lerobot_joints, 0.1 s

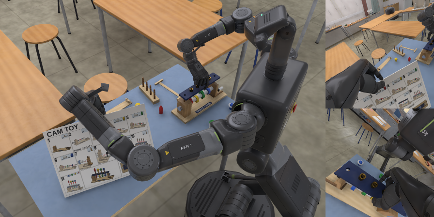R joints 96 42 -107 97 -56 89 66, 360 -189 888, -1 -2 -100, -96 27 0, 31, tips 15 15 124, 15 77 125, 7 45 62, -10 43 56, -22 41 51. L joints 86 57 -64 69 112 -82 -21, 538 327 1053, -22 -26 -94, -76 65 0, 0, tips 15 -38 125, 16 -55 126, 6 -43 74, -10 -40 66, -21 -39 59. Torso joints 279. Base. Camera -96 866 1878, 38 -59 -72, -84 -54 0
{"right_j1.pos": 95.7, "right_j2.pos": 41.9, "right_j3.pos": -107.2, "right_j4.pos": 97.4, "right_j5.pos": -55.6, "right_j6.pos": 89.5, "right_j7.pos": 66.2, "right_grip.pos": 32, "right_thumb_x.pos": 14.9, "right_thumb_y.pos": 15.3, "right_thumb_z.pos": 124.3, "right_index_x.pos": 15.0, "right_index_y.pos": 76.8, "right_index_z.pos": 125.2, "right_middle_x.pos": 6.6, "right_middle_y.pos": 44.8, "right_middle_z.pos": 62.4, "right_ring_x.pos": -10.0, "right_ring_y.pos": 42.6, "right_ring_z.pos": 55.8, "right_little_x.pos": -21.7, "right_little_y.pos": 41.4, "right_little_z.pos": 50.9, "left_j1.pos": 86.3, "left_j2.pos": 56.6, "left_j3.pos": -64.0, "left_j4.pos": 69.2, "left_j5.pos": 112.0, "left_j6.pos": -82.0, "left_j7.pos": -20.6, "left_grip.pos": 0, "left_thumb_x.pos": 15.4, "left_thumb_y.pos": -38.0, "left_thumb_z.pos": 124.6, "left_index_x.pos": 16.1, "left_index_y.pos": -55.5, "left_index_z.pos": 125.7, "left_middle_x.pos": 6.4, "left_middle_y.pos": -43.3, "left_middle_z.pos": 74.2, "left_ring_x.pos": -9.7, "left_ring_y.pos": -40.5, "left_ring_z.pos": 65.9, "left_little_x.pos": -21.5, "left_little_y.pos": -39.2, "left_little_z.pos": 59.2, "t1.pos": 279.0, "forward.pos": 0.0, "left.pos": 0.0, "turn_left.pos": 0.0}

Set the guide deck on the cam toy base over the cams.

{"right_j1.pos": 95.6, "right_j2.pos": 41.9, "right_j3.pos": -107.2, "right_j4.pos": 97.4, "right_j5.pos": -55.6, "right_j6.pos": 89.4, "right_j7.pos": 66.2, "right_grip.pos": 16, "right_thumb_x.pos": 16.0, "right_thumb_y.pos": 30.8, "right_thumb_z.pos": 122.2, "right_index_x.pos": 16.5, "right_index_y.pos": 62.2, "right_index_z.pos": 122.5, "right_middle_x.pos": 6.6, "right_middle_y.pos": 44.8, "right_middle_z.pos": 62.8, "right_ring_x.pos": -10.0, "right_ring_y.pos": 42.5, "right_ring_z.pos": 55.8, "right_little_x.pos": -21.3, "right_little_y.pos": 41.3, "right_little_z.pos": 51.2, "left_j1.pos": 86.3, "left_j2.pos": 56.7, "left_j3.pos": -64.0, "left_j4.pos": 69.2, "left_j5.pos": 112.0, "left_j6.pos": -82.0, "left_j7.pos": -20.6, "left_grip.pos": 0, "left_thumb_x.pos": 15.3, "left_thumb_y.pos": -38.0, "left_thumb_z.pos": 124.6, "left_index_x.pos": 16.8, "left_index_y.pos": -56.0, "left_index_z.pos": 125.9, "left_middle_x.pos": 6.4, "left_middle_y.pos": -43.5, "left_middle_z.pos": 73.8, "left_ring_x.pos": -9.8, "left_ring_y.pos": -39.8, "left_ring_z.pos": 65.3, "left_little_x.pos": -21.3, "left_little_y.pos": -39.2, "left_little_z.pos": 59.2, "t1.pos": 279.1, "forward.pos": 0.0, "left.pos": 0.0, "turn_left.pos": 0.0}
